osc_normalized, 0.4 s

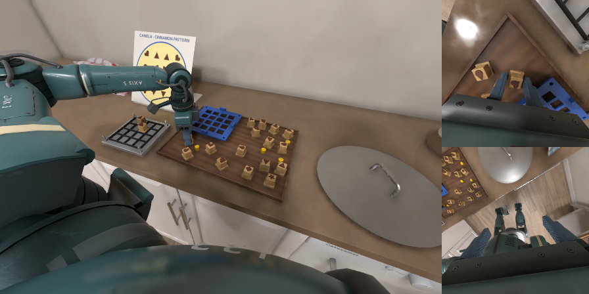R 323 -140 1361, 0 0 -100, 0 -100 0, 110. L 392 411 948, 0 -1 -100, 74 67 -1, 35. Base. Head 37 44. Camera 95 49 1346, 57 43 -70, 60 -80 0

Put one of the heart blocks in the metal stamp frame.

[0.000, 0.000, 0.000, 0.000, 0.000, 0.000, -1.00, 0.000, 0.000, 0.000, 0.000, 0.000, 0.000, 0.77, 0.000, 0.000, 0.000, 0.000, 0.000]
